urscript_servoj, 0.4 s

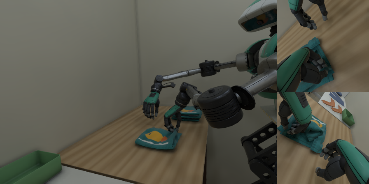R joints 88 24 -92 60 116 -57 -56, 600 -42 870, 0 -1 -100, 16 99 -1, 31, tips 15 24 124, 21 70 125, 4 70 125, -13 70 122, -27 72 109. L joints 66 34 -78 110 39 -84 71, 463 36 831, -17 1 -98, -98 4 17, 1, tips 15 -40 123, 21 -56 125, 4 -57 124, -13 -53 122, -28 -55 109. Torso joints 246. Base. Camera 287 871 1160, 40 -90 -15, -92 -40 -6
servoj([1.5410, 0.4232, -1.6139, 1.0496, 2.0256, -0.9902, -0.9750]) # right
rq_move(172) # right
set_thumb([0.015, 0.024, 0.124]) # right
set_index([0.021, 0.070, 0.125]) # right
set_middle([0.004, 0.070, 0.125]) # right
set_ring([-0.013, 0.070, 0.122]) # right
set_little([-0.027, 0.072, 0.109]) # right
servoj([1.1573, 0.5890, -1.3599, 1.9179, 0.6777, -1.4658, 1.2421]) # left
rq_move(252) # left
set_thumb([0.015, -0.040, 0.123]) # left
set_index([0.021, -0.056, 0.125]) # left
set_middle([0.004, -0.057, 0.124]) # left
set_ring([-0.013, -0.053, 0.122]) # left
set_little([-0.028, -0.055, 0.109]) # left
set_torso([0.246])
set_base([0.000, 0.000, 0.0000])

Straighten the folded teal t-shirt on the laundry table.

set_index([0.021, 0.069, 0.125]) # right
set_middle([0.004, 0.069, 0.125]) # right
servoj([1.1757, 0.6004, -1.3394, 1.9408, 0.7001, -1.5028, 1.2389]) # left
rq_move(255) # left
set_thumb([0.017, -0.057, 0.116]) # left
set_index([0.020, -0.046, 0.121]) # left
set_middle([0.004, -0.054, 0.123]) # left
set_little([-0.028, -0.054, 0.109]) # left
